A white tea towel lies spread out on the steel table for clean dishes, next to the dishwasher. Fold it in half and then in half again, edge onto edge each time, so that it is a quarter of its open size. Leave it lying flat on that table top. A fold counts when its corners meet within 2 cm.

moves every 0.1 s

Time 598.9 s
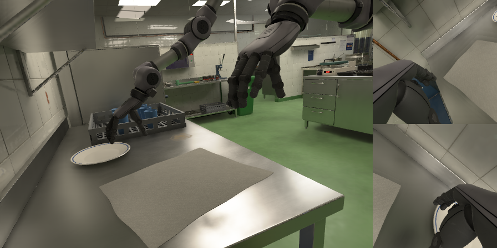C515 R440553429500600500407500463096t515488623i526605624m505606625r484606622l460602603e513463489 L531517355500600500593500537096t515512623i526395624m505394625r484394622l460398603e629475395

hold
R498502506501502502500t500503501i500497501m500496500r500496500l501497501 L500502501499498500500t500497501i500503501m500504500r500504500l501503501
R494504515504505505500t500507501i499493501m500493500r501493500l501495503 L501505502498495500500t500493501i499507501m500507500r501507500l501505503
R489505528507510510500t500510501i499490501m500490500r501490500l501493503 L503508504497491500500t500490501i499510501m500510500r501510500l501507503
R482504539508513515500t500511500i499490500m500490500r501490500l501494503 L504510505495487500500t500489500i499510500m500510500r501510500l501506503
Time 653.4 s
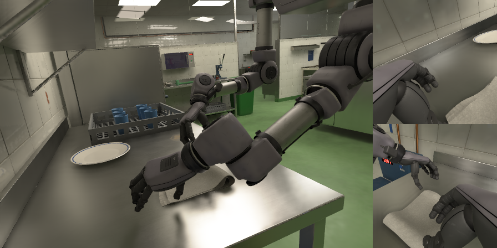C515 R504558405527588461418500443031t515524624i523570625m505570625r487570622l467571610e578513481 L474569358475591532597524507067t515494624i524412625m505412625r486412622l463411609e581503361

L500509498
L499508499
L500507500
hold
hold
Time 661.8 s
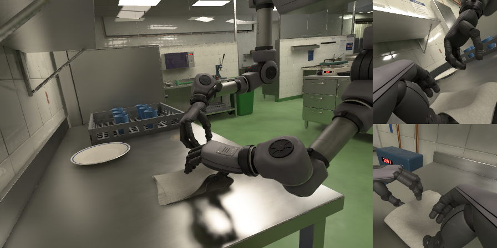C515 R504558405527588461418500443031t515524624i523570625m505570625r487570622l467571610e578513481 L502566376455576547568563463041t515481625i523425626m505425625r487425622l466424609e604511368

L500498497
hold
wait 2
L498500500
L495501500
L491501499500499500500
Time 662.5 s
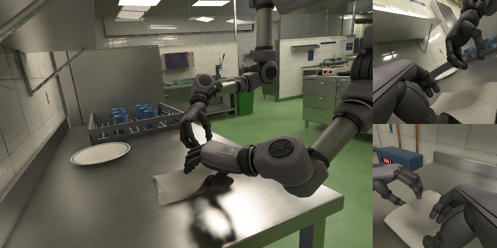C515 R504558405527588461418500443031t515524624i523570625m505570625r487570622l467571610e578513481 L502566375455576547568563463041t515481625i523425626m505425625r487425622l466424609e603511367

L488501499
L486501498499499500500
L486502498
L486503497498498499500
L487503497498497499500
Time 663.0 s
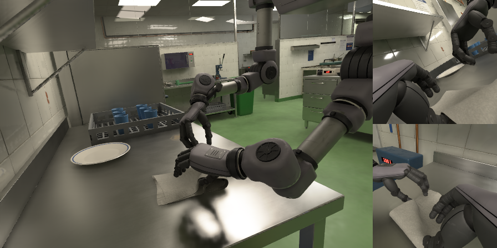C515 R504558405527588461418500443031t515524624i523570625m505570625r487570622l467571610e578513481 L495567374455577545569562463041t515481625i523425626m505425625r487425622l466424609e596509366

L487503498498497500500
L486504498498496500500
L486503497498496499500
L486503496498496499500
L486502495497496499500
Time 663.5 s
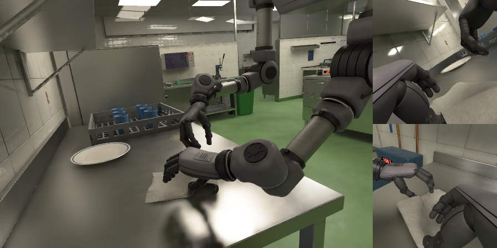C515 R504558405527588461418500443031t515524624i523570625m505570625r487570622l467571610e578513481 L489568372453579540572560466041t515481625i523425626m505425625r487425622l466424609e590507366

L486502496497495500500
L488502497498496500500
L491502497498496500500
L494501498
hold
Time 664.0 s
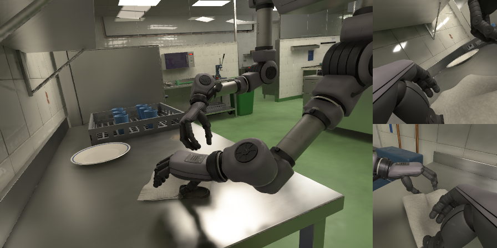C515 R504557405527588461418500443031t515524624i523570625m505570625r487570622l467571610e578513481 L483569370451581533575558469041t515481625i523425626m505425625r487425622l466424609e586506367

hold
hold
R500502494501495502500 L500500499
R499504488503488505500
R499506479505480509500 L499499498
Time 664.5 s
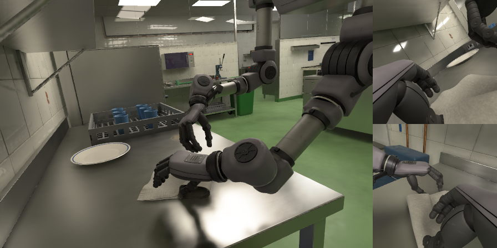C515 R504559402527590466425498434031t515524624i523570625m505570625r487570622l467571610e577513478 L482569370451581533575558469041t515481625i523425626m505425625r487425622l466424609e586506366

R499507474506475511500
R499510471506471512500
R499512472507471512500
R499513478506477510500 L500499500500501500500
R500513485504484507500 L501498500
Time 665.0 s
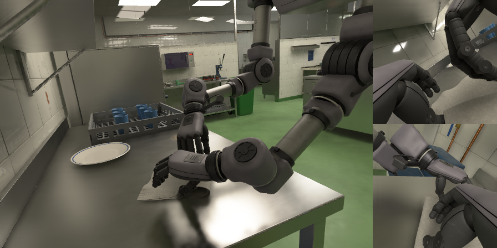C515 R504565390519597487462495407031t515524624i523570625m505570625r487570622l467571610e567511464 L482569369451581533575558468041t515481625i523425626m505425625r487425622l466424609e586506366

R500515492502491504500 L501498501500502500500
R500516497 L501498501
R500517500 L500498501
R500515501 L500499501500501499500
R500513501 L500499502500502499500
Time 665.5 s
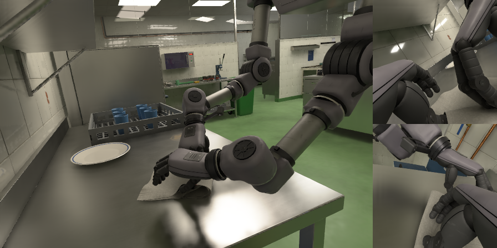C515 R504572388518598489467495406031t515524624i523570625m505570625r487570622l467571610e564510462 L482568370452581534574558467041t515481625i523425626m505425625r487425622l466424609e586506366

R500510500 L499499501
R501506501500499500500 L499500503500501500500
R502503503500498500500 L498500505
R504503505500496500500 L497500507500501500500
R505502506500495500500t499499501 L497501507
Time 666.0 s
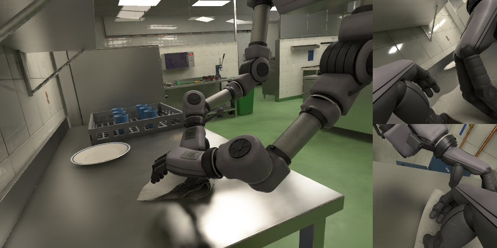C515 R504574389518598489471494404029t516526624i523570625m505570625r487570622l467571610e563510463 L481568372453581535574558465041t515481625i523425626m505425625r487425622l466424609e585505366

R506502507500493499500t498497501 L496502506
R506502508500493499500 L495502504
R505502507500494500500 L493501502
R504503506500495500500t499496501 L494501501
Rt499495501
